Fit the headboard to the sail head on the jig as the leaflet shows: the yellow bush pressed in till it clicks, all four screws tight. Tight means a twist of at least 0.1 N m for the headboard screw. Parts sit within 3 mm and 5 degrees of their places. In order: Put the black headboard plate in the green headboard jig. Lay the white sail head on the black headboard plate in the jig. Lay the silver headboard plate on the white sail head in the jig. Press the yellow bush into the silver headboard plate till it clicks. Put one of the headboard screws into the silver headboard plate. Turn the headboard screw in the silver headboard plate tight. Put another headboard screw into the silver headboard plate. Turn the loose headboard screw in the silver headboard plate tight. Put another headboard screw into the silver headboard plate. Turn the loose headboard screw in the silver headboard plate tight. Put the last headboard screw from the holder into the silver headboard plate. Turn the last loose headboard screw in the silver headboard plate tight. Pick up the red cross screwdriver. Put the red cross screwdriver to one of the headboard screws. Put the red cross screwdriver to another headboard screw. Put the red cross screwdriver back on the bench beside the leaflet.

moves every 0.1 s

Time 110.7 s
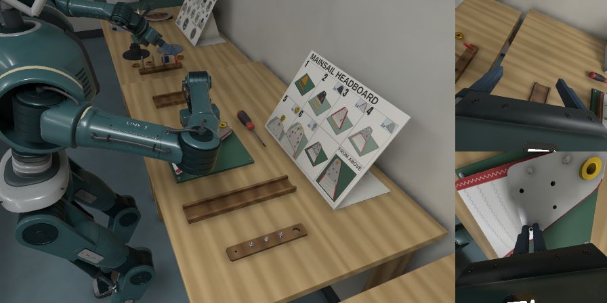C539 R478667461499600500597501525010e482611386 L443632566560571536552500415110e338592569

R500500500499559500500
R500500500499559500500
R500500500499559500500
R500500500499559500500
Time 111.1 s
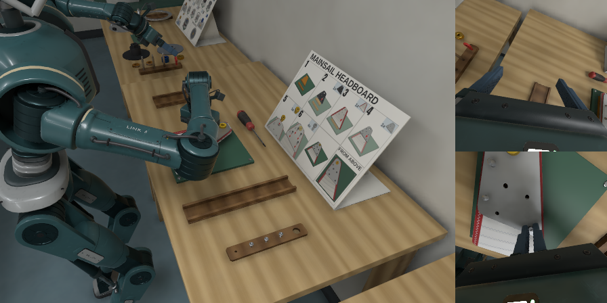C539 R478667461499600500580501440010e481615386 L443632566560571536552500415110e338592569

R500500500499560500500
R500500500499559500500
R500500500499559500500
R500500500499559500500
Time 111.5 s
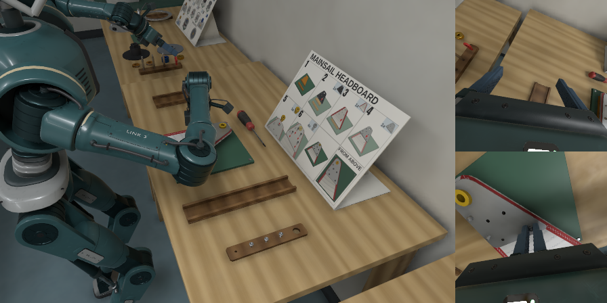C539 R478667461499600500503500400010e480619386 L443632566560571536552500415110e338592569

R500500500499559500500
R500500500498559500500
R500500500498558500500
R500500500499552500500
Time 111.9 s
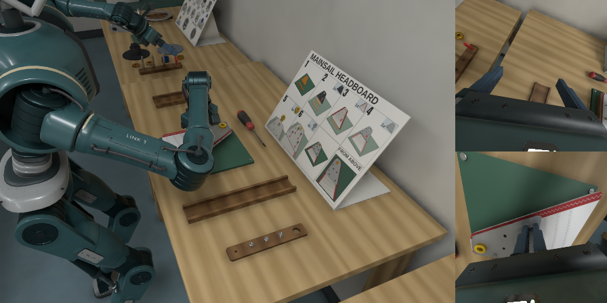C539 R478667461499600499425499434010e478623387 L443632566560571536552500415110e338592569

R500500500500539500515
R500500500500507500506
R500499500500474500500
R500499500501454500500
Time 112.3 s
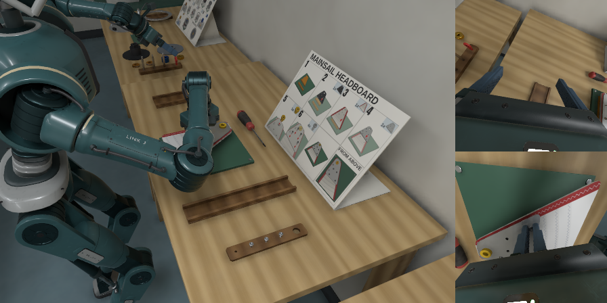C539 R478667461499600500429499430010e478624387 L443632566560571536552500415110e338592569

R500500500501444500500
R500500500501441500500
R500500500501441500500
R500500500501441500500
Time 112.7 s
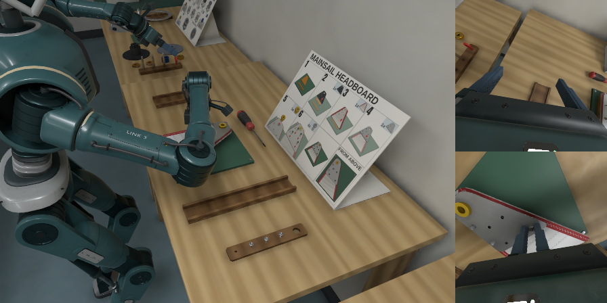C539 R478667461499600500509500400016e480620386 L443632566560571536552500415110e338592569

R500500499500441500500
R500500500501441500500
R500500500501441500500
R500500500501441500500
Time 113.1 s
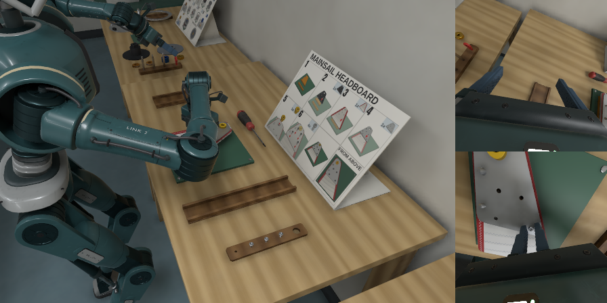C539 R478667461499600500584500446016e481615386 L443632566560571536552500415110e338592569

R500499500501441500500
R500500500501441501500
R500500500501442500500
R500500500501442500500
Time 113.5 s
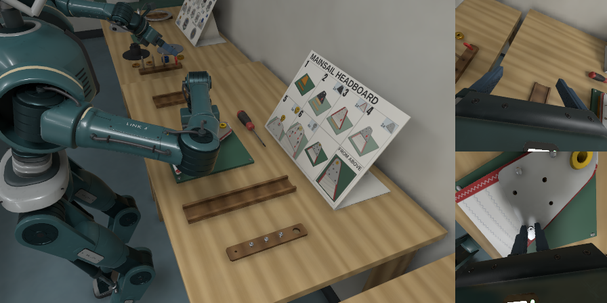C539 R478667461499600500595501531016e482612386 L443632566560571536552500415110e338592569

R500499500501441500500
R500500500501441500500
R500500500501441500500
R500500500501441500500
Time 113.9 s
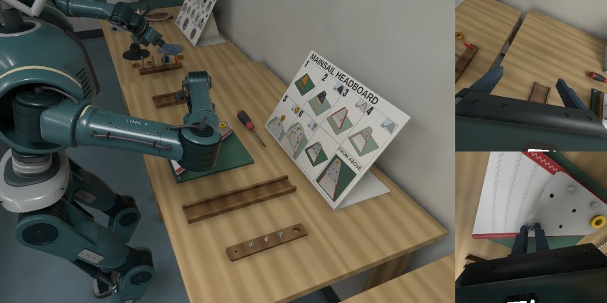C539 R478667461499600500535500594016e483609386 L443632566560571536552500415110e338592569

R500500500501441500500
R500500500500441500500
R500499500500441500500
R500500500501441501500
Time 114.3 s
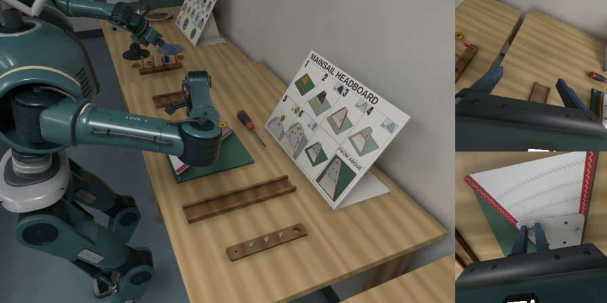C539 R478667461499600499448500585016e483606386 L443632566560571536552500415110e338592569

R499500500501442501500
R500500500501449500500
R500500501501458500500
R500500500500476500500
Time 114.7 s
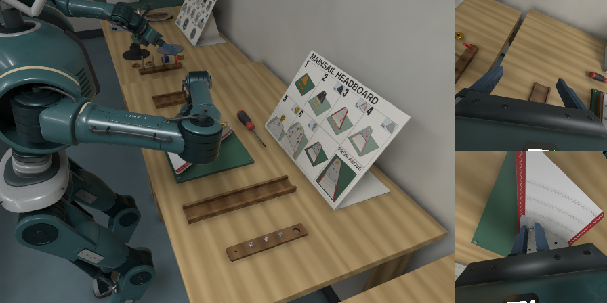C539 R478667461499600500405499532016e484604386 L443632566560571536552500415110e338592569

R500500500500492500500
hold
hold
R500500500500518500484
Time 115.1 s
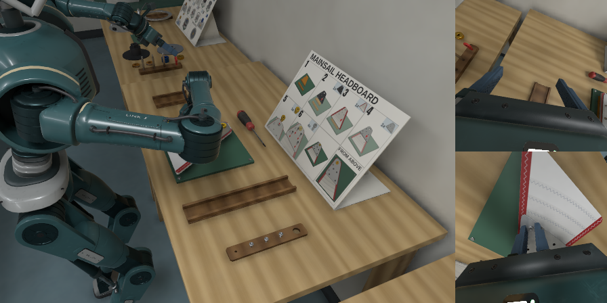C539 R478667461499600500405499532014e484604387 L443632566560571536552500415110e338592569

R500500500499536500500
R500500500499548500500
R500500500499555500500
R500500500499559500500e500501499
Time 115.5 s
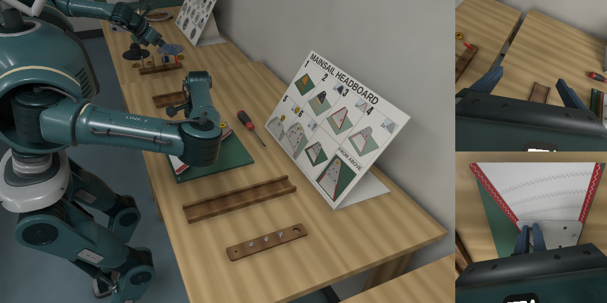C539 R478667461499600500453500588009e483606386 L443632566560571536552500415110e338592569

R500500500499559500500
R500500500499559500500
R500500500499559500500
R500500500499559500500
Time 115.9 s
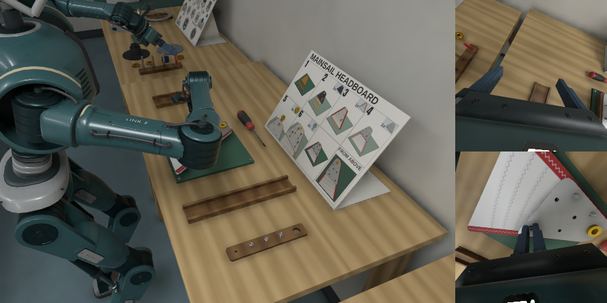C539 R478667461499600500541500591009e483607386 L443632566560571536552500415110e338592569

R500500500499559500500
R500500500499559500500
R500500500499559500500
R500500500499559500500
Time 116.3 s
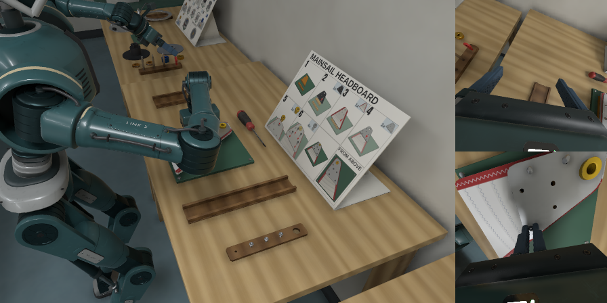C539 R478667461499600500597501525009e482610386 L443632566560571536552500415110e338592569

R500500500499559500500
R500500500499559500500
R500500500499559500500
R500500500499559500500
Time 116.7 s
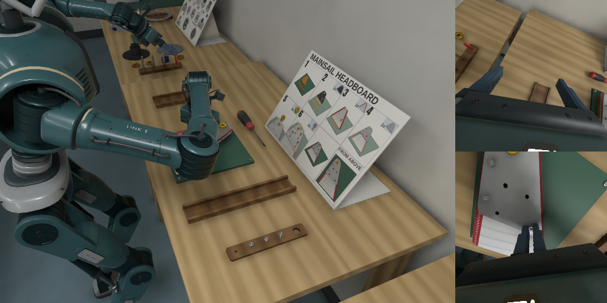C539 R478667461499600500580501440009e482614386 L443632566560571536552500415110e338592569

R500500500499559500500
R500500500499559500500
R500500500499559500500
R500500500499559500500
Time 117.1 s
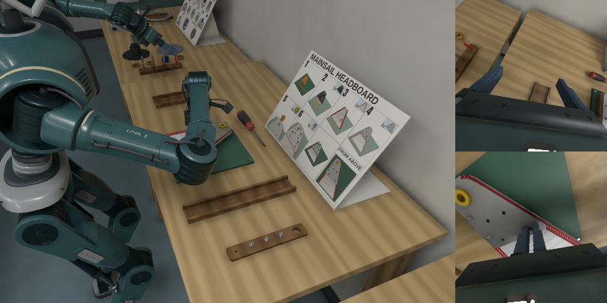C539 R478667461499600500503500400009e480618386 L443632566560571536552500415110e338592569

R500500500499559500500
R500500500499559500500
R500500500499558500500
R500500500499552500500
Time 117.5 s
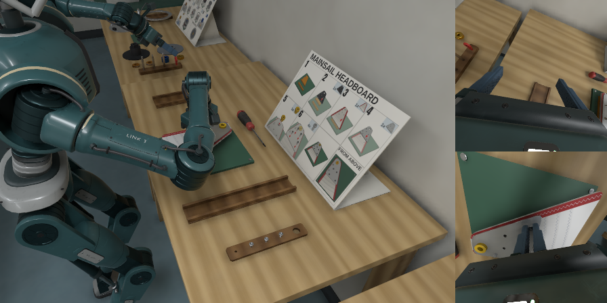C539 R478667461499600500425499434009e478623386 L443632566560571536552500415110e338592569

R500500500499539500514
R500500500500507500507
R500500500501474501500
R500500499501453501500
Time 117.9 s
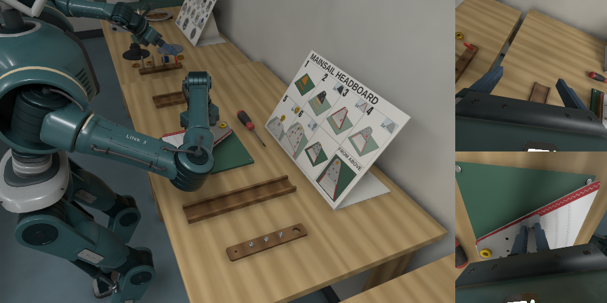C539 R478667461499600500429499430016e478623387 L443632566560571536552500415110e338592569

R500500500501444500500
R500500500501442500500
R500500500501441500500
R500500500501441500500
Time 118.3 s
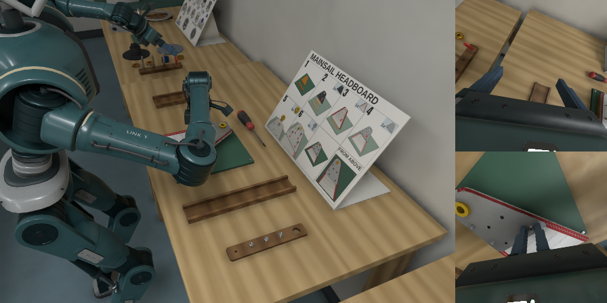C539 R478667461499600500510500400016e480619386 L443632566560571536552500415110e338592569

R500500500501441500500
R500500500501441500500
R500500500501441500500
R500500500501441500500
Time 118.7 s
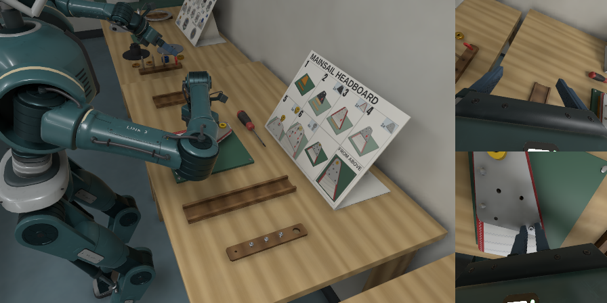C539 R478667461499600499584500446016e481615386 L443632566560571536552500415110e338592569

R500499500501442500500
R500500500501441500500
R500500500501441500500
R500500500501441501500
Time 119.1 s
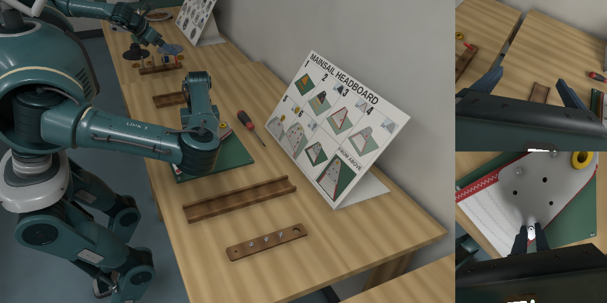C539 R478667461499600499595501532016e482612386 L443632566560571536552500415110e338592569

R500500500501441501500
R500500500501441500500
R500500500501441500500
R500500500501441500500
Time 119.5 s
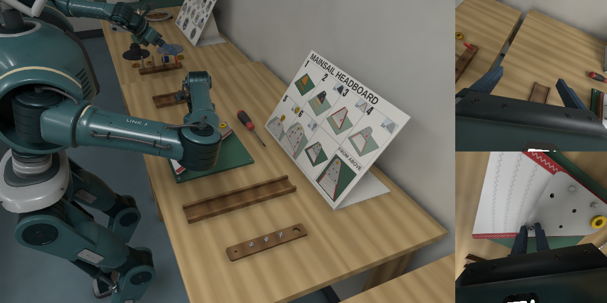C539 R478667461499600500534501594016e483609386 L443632566560571536552500415110e338592569

R500500500501442500500
R500500500501448500500
R500499500501461500484
R499500500500494500500
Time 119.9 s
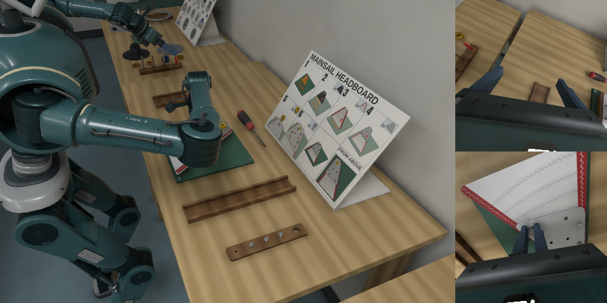C539 R478667461500600500471500596010e483606386 L443632566560571536552500415110e338592569

R500500500499526500500
R500501500499546501500
R500501500499556500500
R500501500499559500500e499504500
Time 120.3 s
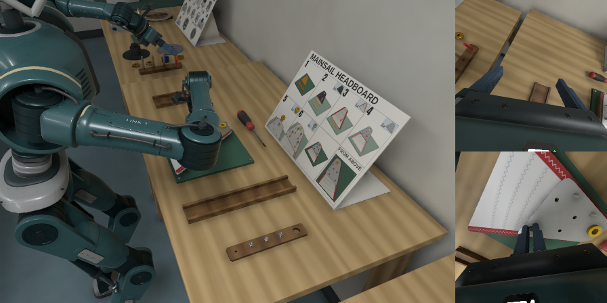C539 R478667461499600499540501591009e483608386 L443632566560571536552500415110e338592569

R500500500499559500500
R500501499499559500500
R500501499499559500500
R500501499499559500500
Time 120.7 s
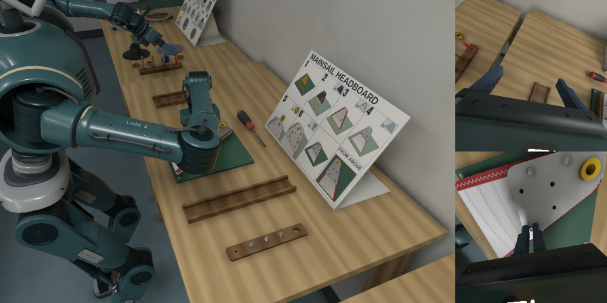C539 R478667461499600500597501526009e482611386 L443632566560571536552500415110e338592569

R500501499498559500500
R499501499498559500500
R499500499499559500500
R499500499499559500500
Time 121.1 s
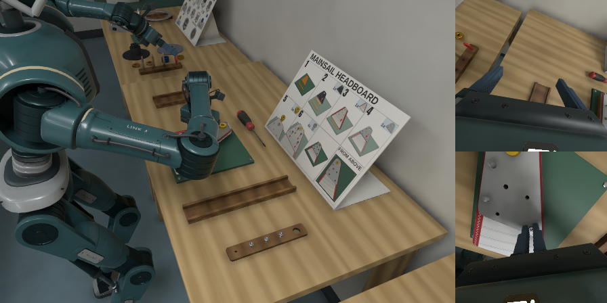C539 R478667461500600500580500440009e481614386 L443632566560571536552500415110e338592569

R500500499499559501500
R499500499499559501500
R499500499498559500500
R499500499498559500500
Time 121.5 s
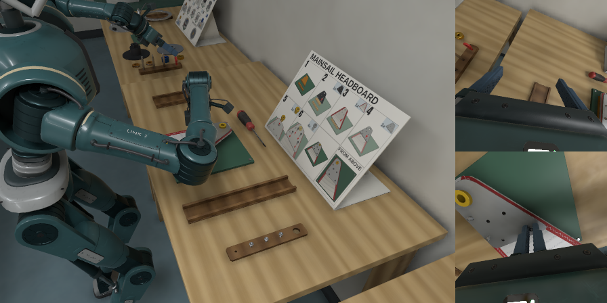C539 R478667461499600500503500400009e480618386 L443632566560571536552500415110e338592569

R499500499499559500500
R500500500499559500500
R500500500499558500500
R500500500499552500500
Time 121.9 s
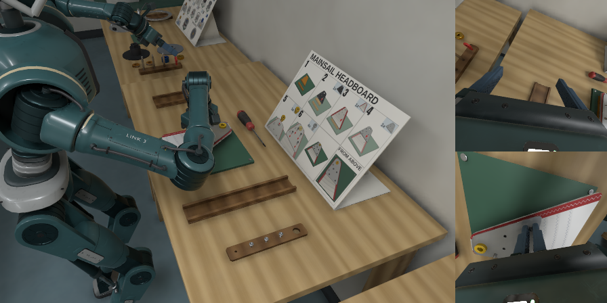C539 R478667461499600499426499433009e478623387 L443632566560571536552500415110e338592569

R500500500500542500500
R500500500500525500500
R501500500500509500500
hold
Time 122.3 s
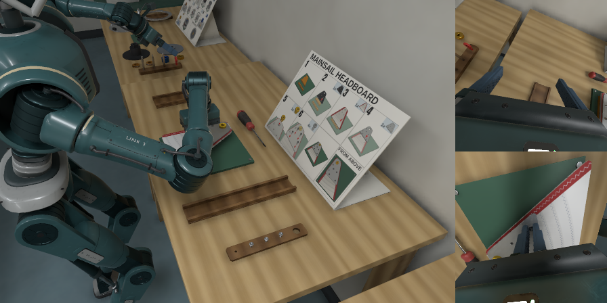C539 R478667461499600500409499459009e477625387 L443632566560571536552500415110e338592569

hold
R500500500500500500514
R500500500500500500510
hold
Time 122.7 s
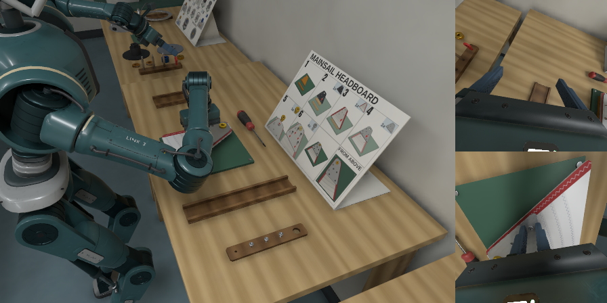C539 R478667461499600500409499459020e477625387 L443632566560571536552500415110e338592569

hold
R500499500
R501491498500499500500
R502483494500498500500
R506484484500495500500
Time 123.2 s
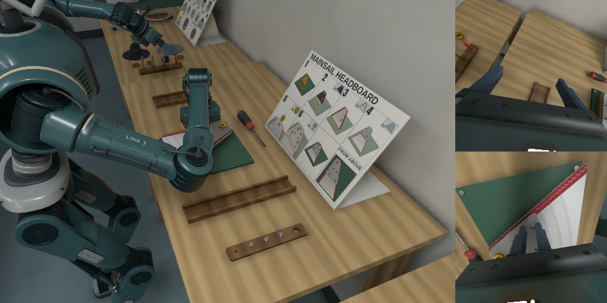C539 R478663460499600500409499458020e478623386 L443632566560571536552500415110e338592569

R510490473500492500506
R516496460500489500500
R519500451500487500500
R521502446500485500497
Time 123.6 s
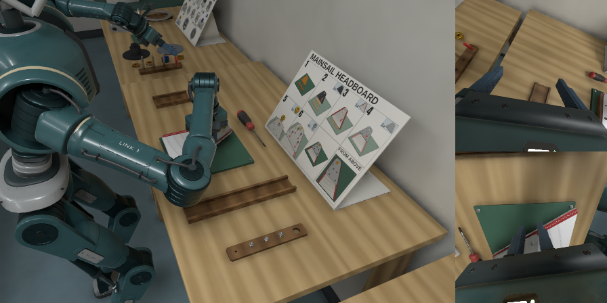C539 R485661443499600500417499444026e477620370 L443632566560571536552499415110e338592569

R521502444500484500500
R522502443500484500500
R522502443500484500500e479480453
R522502443499484500500
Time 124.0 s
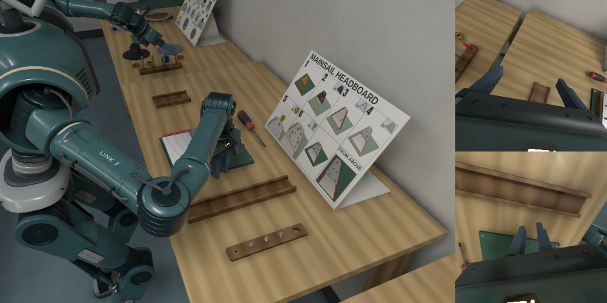C539 R495662418499600500433500426023e469613348 L443632566560571536552499415110e338592569

R522501442499484500500
R522501443500484500500
R522502444500484499500
R521503446500484499500
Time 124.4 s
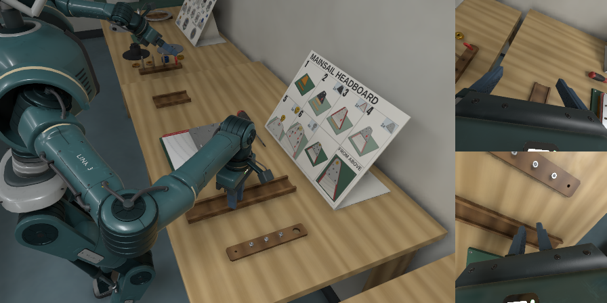C539 R505662393500600500453500412023e459605334 L443632566560571536552499415110e338592569

R519503450500486500500
R516506459500488500500
R513511469500491500500
R508514480500494500500
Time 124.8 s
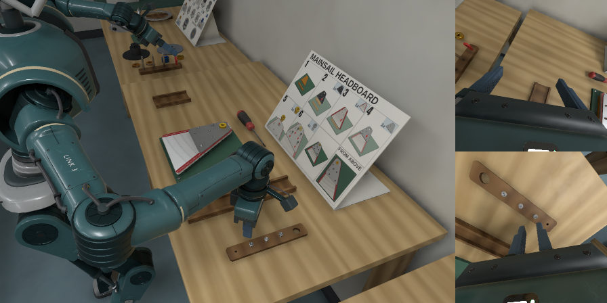C539 R512665375499600500469500405023e453602328 L443632566560571536552500415110e338592569

R504514491
R501509497
hold
hold
hold
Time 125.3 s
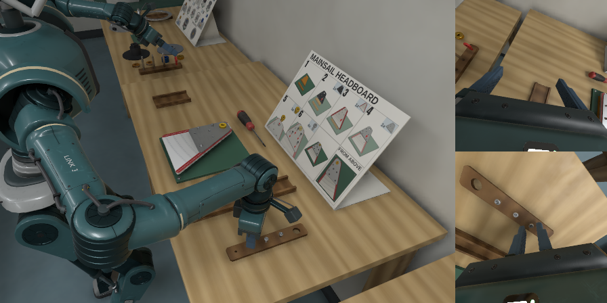C539 R513669372499600500472500404023e453602328 L443632566560571536552500415110e338592569

R499504501499500499500
R499509501
R499510500
R499508500
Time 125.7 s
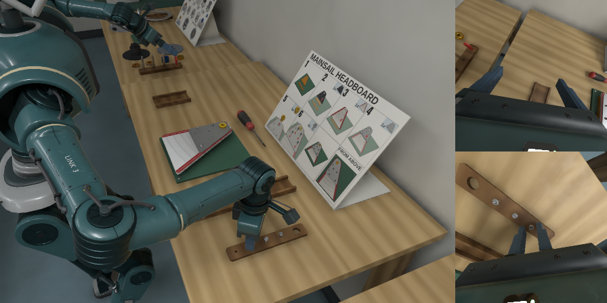C539 R513672372500600499472499404023e453603328 L443632566560571536552500415110e338592569

R500505500
R500502500501500500478
R500500500
hold
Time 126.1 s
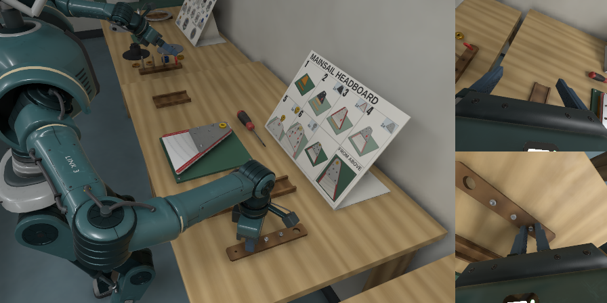C539 R512674372500600500472500404013e453603328 L443632566560571536552500415110e338592569

hold
hold
hold
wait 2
R500489500
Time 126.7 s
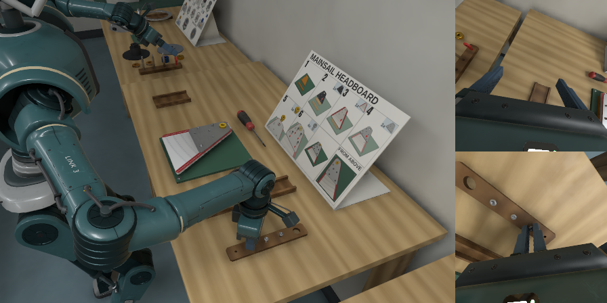C539 R512673372500600500472500404010e453603328 L443632566560571536552500415110e338592569

R500477501
R500468501499499500500
R499467502499496500500
R497473507500490500500
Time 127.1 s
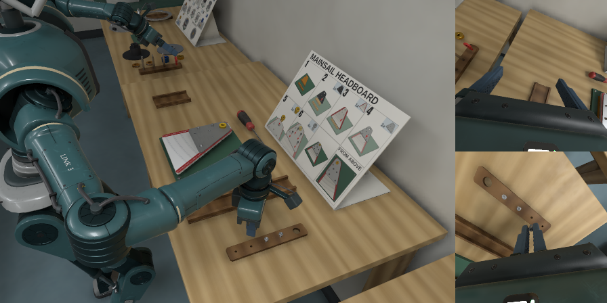C539 R512660373501600499476499403010e452601327 L443632566560571536552500415110e338592569

R495483513500484500500
R493492519500476500500
R491498524500469501500
R489500527500464501500
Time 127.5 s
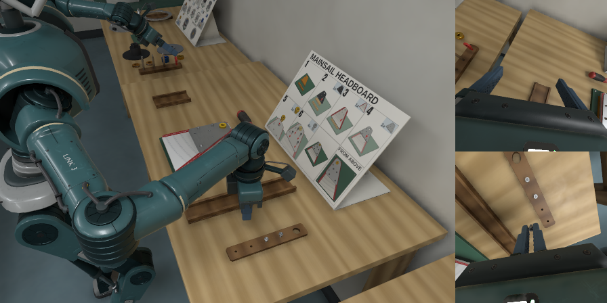C539 R509656382500600499516499401010e454601329 L443632566560571536552500415110e338592569

R489500529500462500500
R488500530500462500500e511504510
R488501530500462501500e512504511
R489500530501462501500e513505513
